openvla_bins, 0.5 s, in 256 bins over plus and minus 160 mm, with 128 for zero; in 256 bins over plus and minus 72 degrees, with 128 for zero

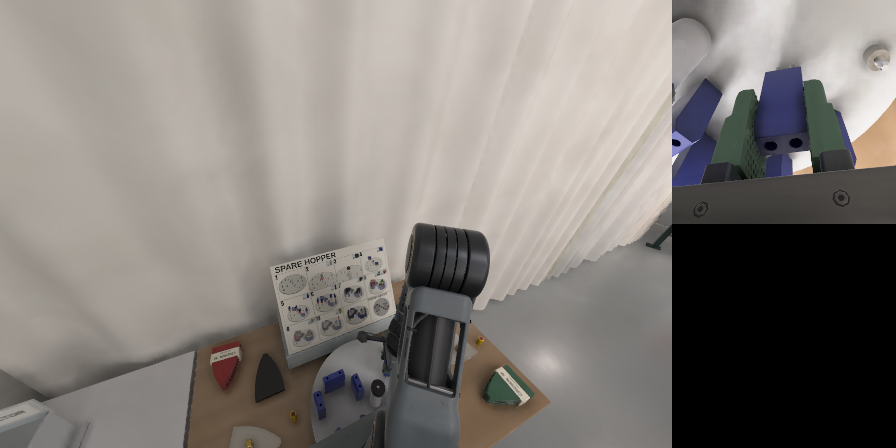R 160 427 685, -12 83 54, 7 -54 84, 28. Base. Camera 1643, 0 -84 -54

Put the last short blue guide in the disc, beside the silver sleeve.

129 136 134 128 128 128 48 128 128 128
